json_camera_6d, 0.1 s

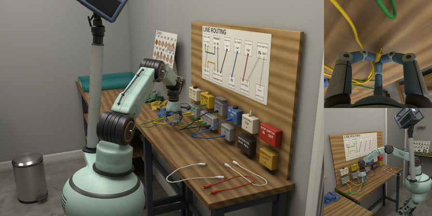R 70 100 1990, 2 96 29, -80 19 -57, 9, tips 0 -14 132, 8 9 131, -9 7 131. Base. Camera 714, -2 -96 -29
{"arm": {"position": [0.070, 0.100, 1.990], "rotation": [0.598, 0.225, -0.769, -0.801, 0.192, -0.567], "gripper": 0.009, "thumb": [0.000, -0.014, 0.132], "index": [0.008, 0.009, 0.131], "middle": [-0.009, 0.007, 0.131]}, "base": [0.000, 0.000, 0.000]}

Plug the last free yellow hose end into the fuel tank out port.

{"arm": {"position": [0.085, 0.104, 2.012], "rotation": [0.693, 0.201, -0.693, -0.721, 0.219, -0.657], "gripper": 0.000, "thumb": [0.000, -0.005, 0.127], "index": [0.003, 0.002, 0.126], "middle": [-0.002, 0.001, 0.125]}, "base": [0.000, 0.000, 0.000]}
